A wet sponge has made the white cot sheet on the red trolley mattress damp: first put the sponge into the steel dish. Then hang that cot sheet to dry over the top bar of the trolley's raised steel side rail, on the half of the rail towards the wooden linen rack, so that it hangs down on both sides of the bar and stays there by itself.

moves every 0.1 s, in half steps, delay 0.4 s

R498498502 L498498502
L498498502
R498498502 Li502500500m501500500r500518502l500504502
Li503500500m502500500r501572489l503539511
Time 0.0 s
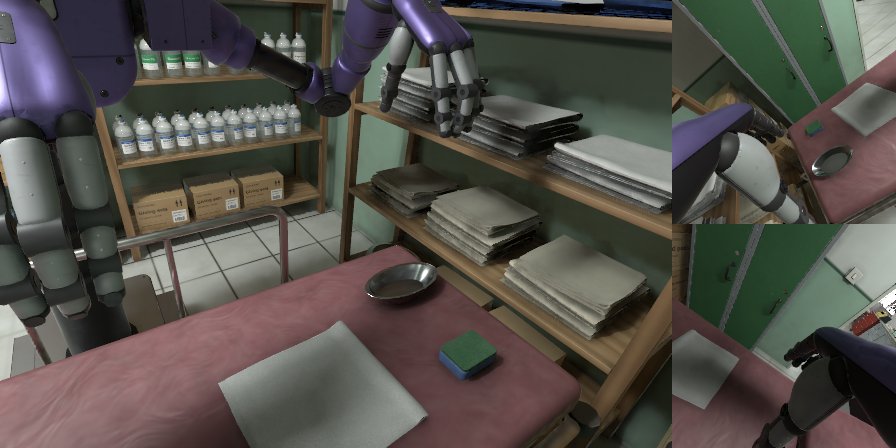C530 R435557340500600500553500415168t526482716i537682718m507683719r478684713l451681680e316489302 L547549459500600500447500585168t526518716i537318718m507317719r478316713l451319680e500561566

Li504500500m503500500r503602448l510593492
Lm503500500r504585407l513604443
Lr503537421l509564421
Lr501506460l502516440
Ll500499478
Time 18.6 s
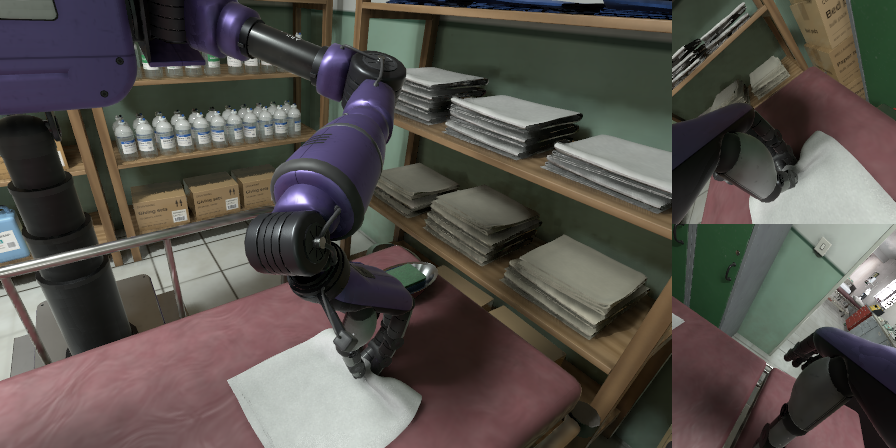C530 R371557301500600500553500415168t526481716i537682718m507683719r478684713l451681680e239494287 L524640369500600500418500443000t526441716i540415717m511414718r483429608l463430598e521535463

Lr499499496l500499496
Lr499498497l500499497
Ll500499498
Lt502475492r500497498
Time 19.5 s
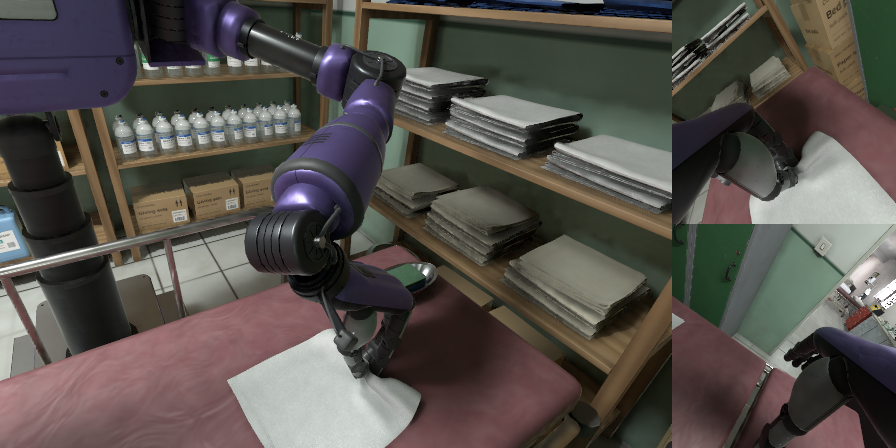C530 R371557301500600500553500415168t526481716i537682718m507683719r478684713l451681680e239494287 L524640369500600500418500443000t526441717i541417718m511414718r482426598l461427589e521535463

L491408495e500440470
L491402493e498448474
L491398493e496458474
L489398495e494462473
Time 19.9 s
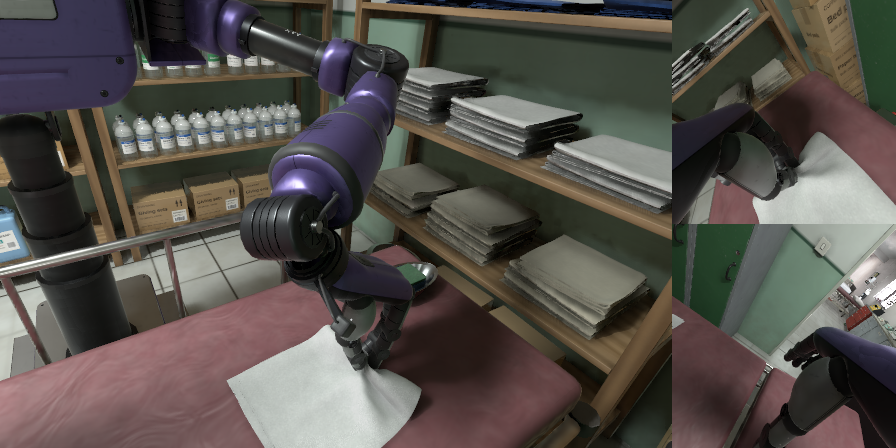C530 R372557301500600500553500415168t526481716i537682718m507683719r478684713l451681680e239494287 L523632369500600500418500443000t526439717i541416718m511414718r483425598l461427589e522530463

L489398495e491448467
L489396493e489424463
L489396493e487410464
L489394493e486410470
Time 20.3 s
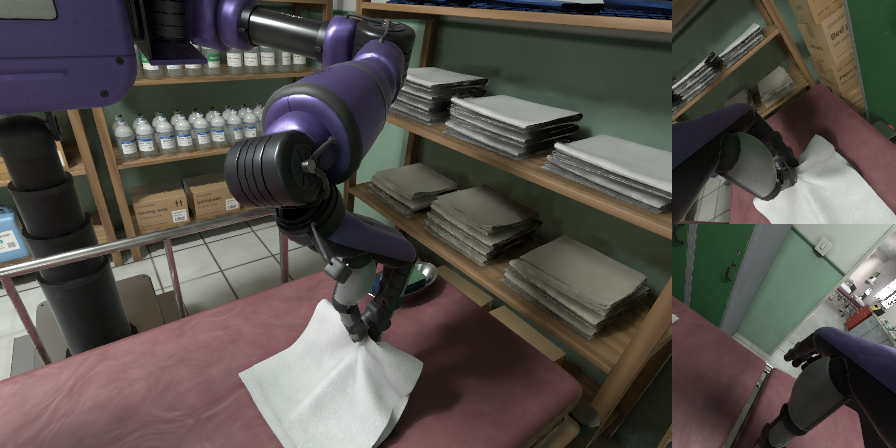C530 R371557301500600500553500415168t526481716i537682718m507683719r478684713l451681680e239494287 L521612367501600499418500443000t526439717i541417718m510415718r483425598l461427588e524518462

Re506514497 L489396493e481416468
L489396493e477416469
L489402495e475424469
L491412495e473428469
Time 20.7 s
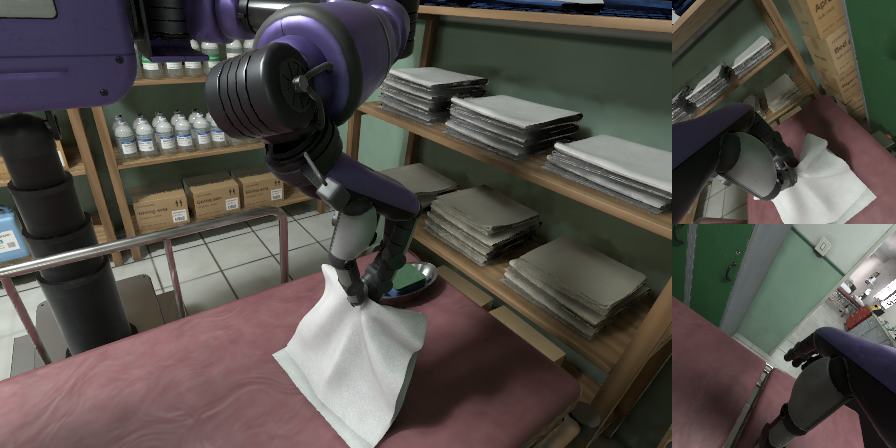C530 R372557301500600500553500415168t526481716i537682718m507683719r478684713l451681680e239494287 L518591365501600499418500443000t526439717i541417718m510415718r483425598l461427588e524502460

L493434497e474438471
L495454497e476452473
L496476501
hold
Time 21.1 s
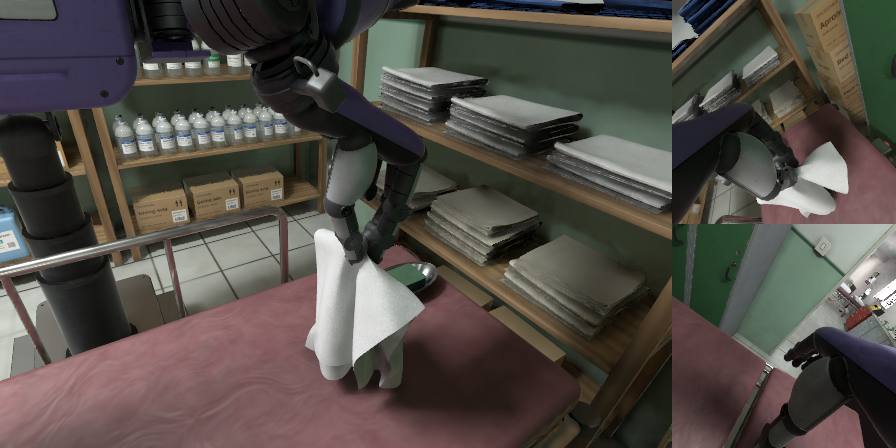C530 R371557301500600500553500415168t526481716i537682718m507683719r478684713l451681680e239494287 L516568364500600500418500443000t526439717i541417718m510415718r483425598l461427588e520479459

hold
hold
hold
hold
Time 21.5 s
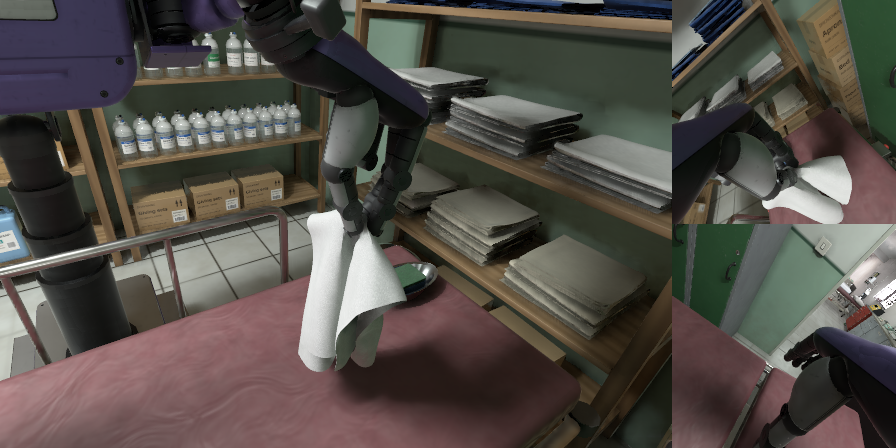C530 R371557301500600500553500415168t526481716i537682718m507683719r478684713l451681680e239494287 L515560363500600500418500443000t526439717i541417718m510415718r483425598l461427588e518471459

hold
hold
hold
L498498502
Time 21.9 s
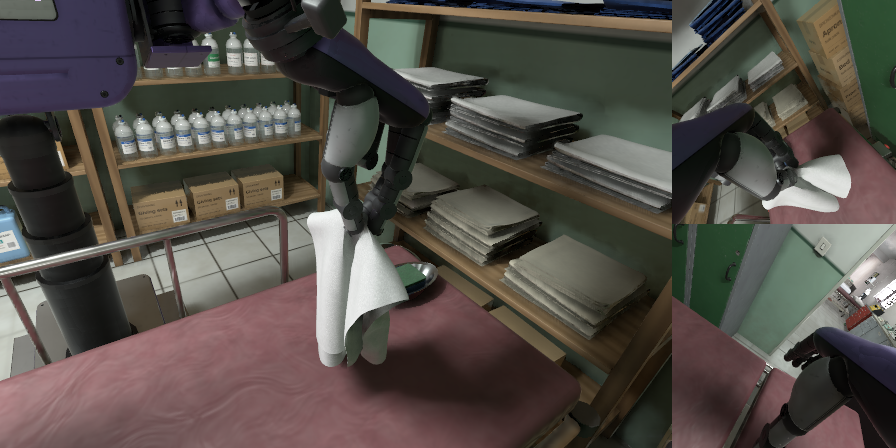C530 R371557301500600500553500415168t526481716i537682718m507683719r478684713l451681680e239494287 L515560363500600500418500443000t526439717i541417718m510415718r483425598l461427588e518471459

hold
hold
hold
hold
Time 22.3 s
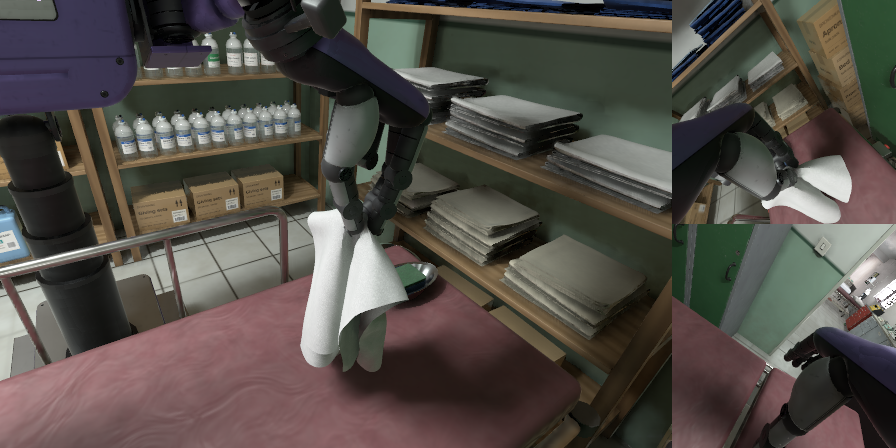C530 R372557301500600500553500415168t526481716i537682718m507683719r478684713l451681680e239494287 L515560363500600500418500443000t526439717i541417718m510415718r483425598l461427588e518471459

hold
hold
hold
hold
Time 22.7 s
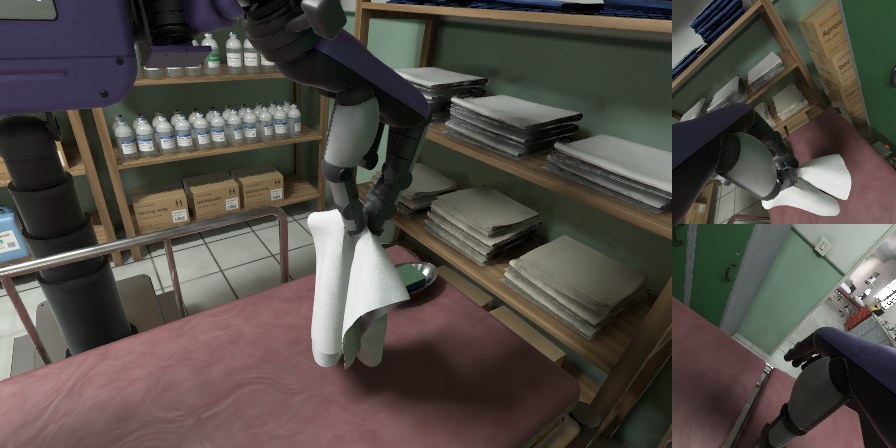C530 R372557301500600500553500415168t526481716i537682718m507683719r478684713l451681680e239494287 L515560363500600500418500443000t526439717i541417718m510415718r483425598l461427588e518471459

hold
hold
hold
hold
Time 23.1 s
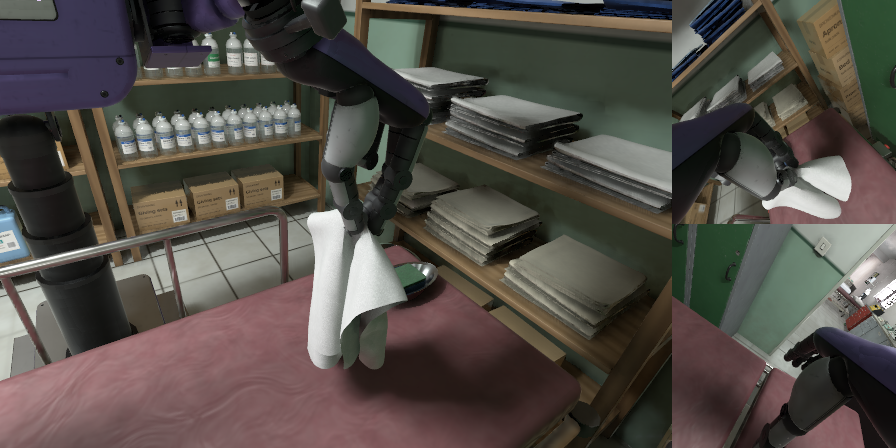C530 R372557301500600500553500415168t526481716i537682718m507683719r478684713l451681680e239494287 L515560363500600500418500443000t526439717i541417718m510415718r483425598l461427588e518471459

hold
hold
hold
hold
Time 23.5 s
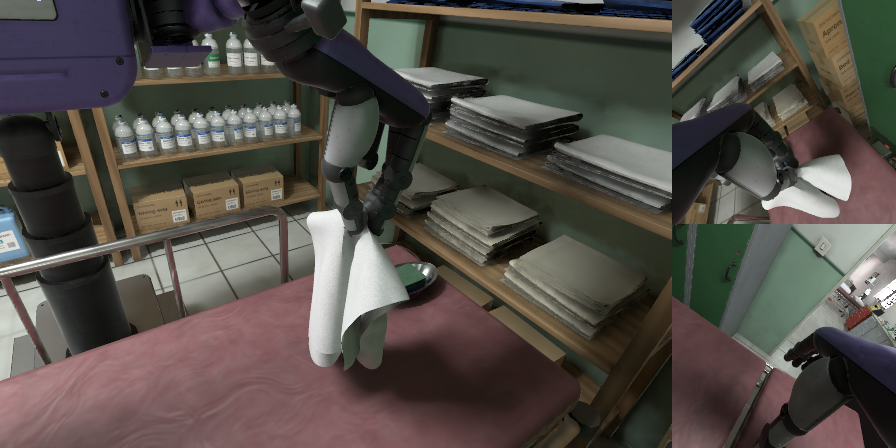C530 R372557301500600500553500415168t526481716i537682718m507683719r478684713l451681680e239494287 L515560363500600500418500443000t526439717i541417718m510415718r483425598l461427588e518471459

hold
hold
hold
hold
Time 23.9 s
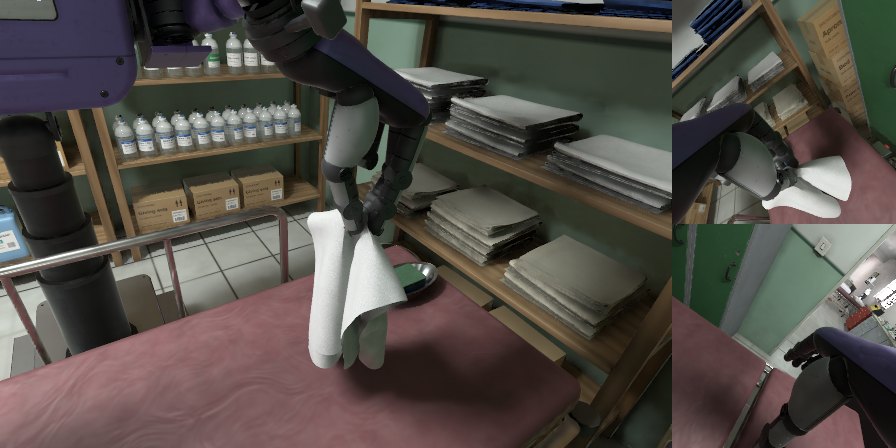C530 R372557301500600500553500415168t526481716i537682718m507683719r478684713l451681680e239494287 L515560363500600500418500443000t526439717i541417718m510415718r483425598l461427588e518471459

hold
hold
hold
hold
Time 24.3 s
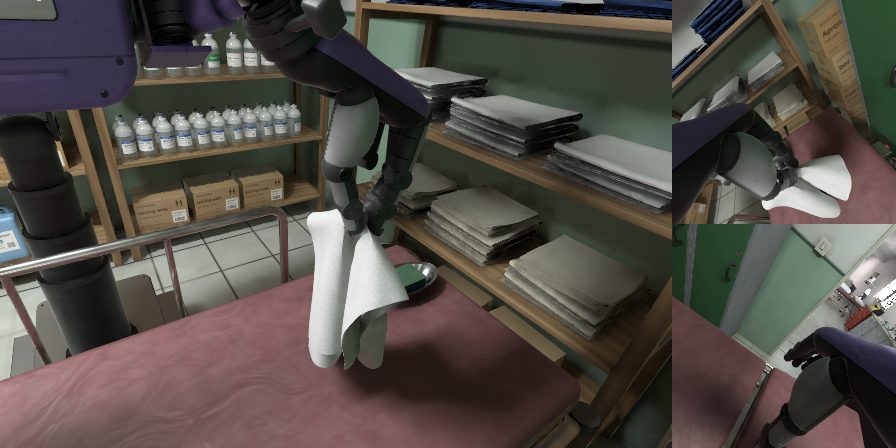C530 R372557301500600500553500415168t526481716i537682718m507683719r478684713l451681680e239494287 L515560363500600500418500443000t526439717i541417718m510415718r483425598l461427588e518471459

hold
hold
hold
hold
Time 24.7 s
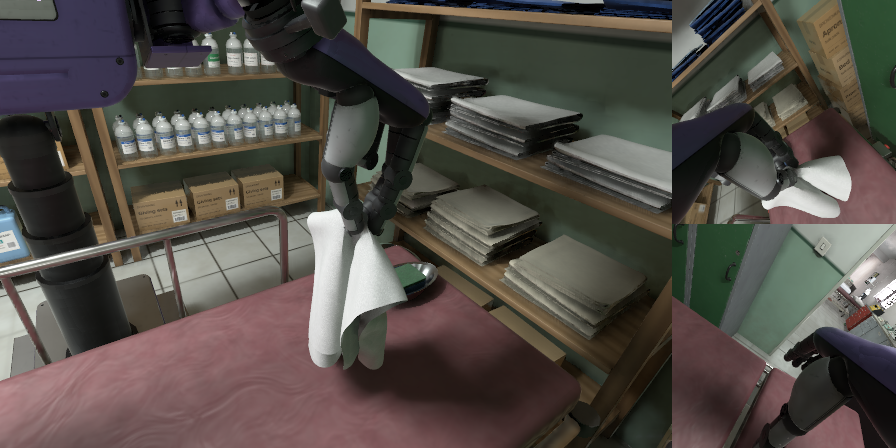C530 R372557301500600500553500415168t526481716i537682718m507683719r478684713l451681680e239494287 L515560363500600500418500443000t526439717i541417718m510415718r483425598l461427588e518471459

hold
hold
hold
hold
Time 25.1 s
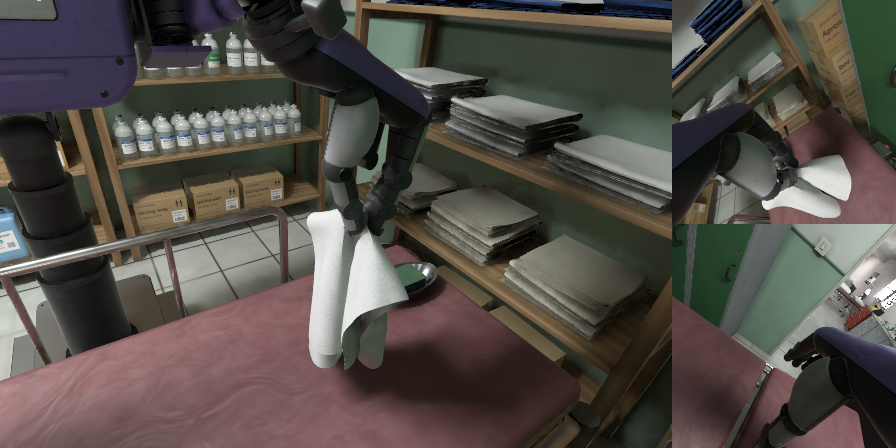C530 R372557301500600500553500415168t526481716i537682718m507683719r478684713l451681680e239494287 L515560363500600500418500443000t526439717i541417718m510415718r483425598l461427588e518471459

hold
hold
hold
hold
hold
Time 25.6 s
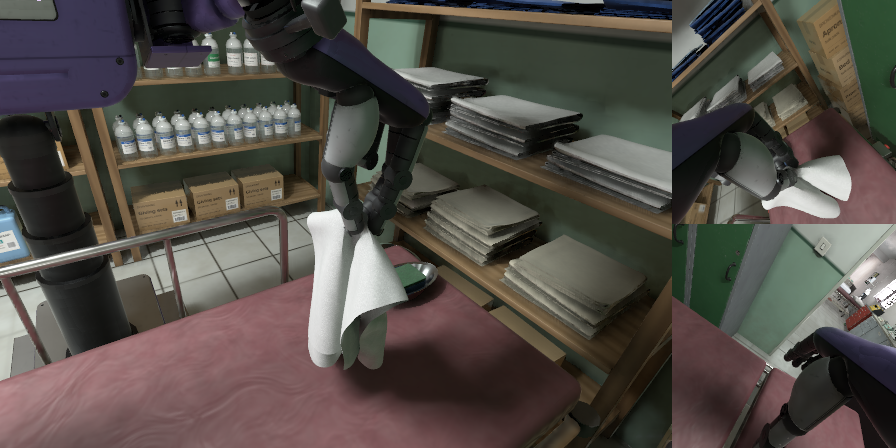C530 R372557301500600500553500415168t526481716i537682718m507683719r478684713l451681680e239494287 L515560363500600500418500443000t526439717i541417718m510415718r483425598l461427588e518471459

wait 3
L488492504500506502500e490488483
L475486508501514504500e484466488
L459478510501522506500e479446497
L449472513501526508500e476438499
L445468514501530510500e479444505
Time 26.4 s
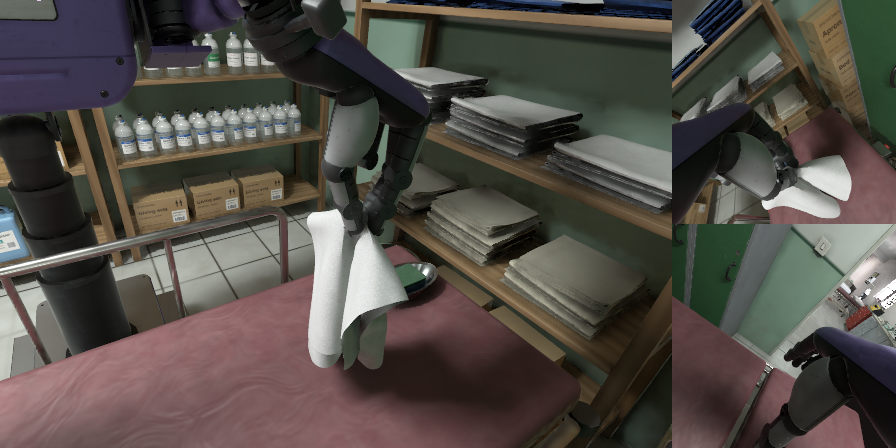C530 R372557301500600500553500415168t526481716i537682718m507683719r478684713l451681680e239494287 L515560363499600501417500444000t526439717i541417718m510415718r483425598l461427588e517470459

L441468514504532512500e487466506
L440470517504532512500
L439470515504532512500
L439470515504534514500
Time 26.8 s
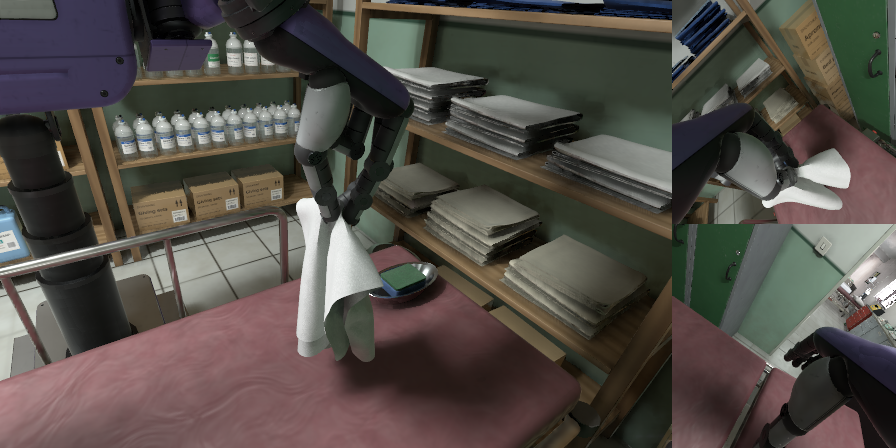C530 R372557301500600500553500415168t526481716i537682718m507683719r478684713l451681680e239494287 L505555365495600502408496461000t526439717i541417718m510415718r483425598l461427588e514456464

L439470515504534514500
L439470515502532514500
L439470513502532514500
L439470513502532514500e500500502
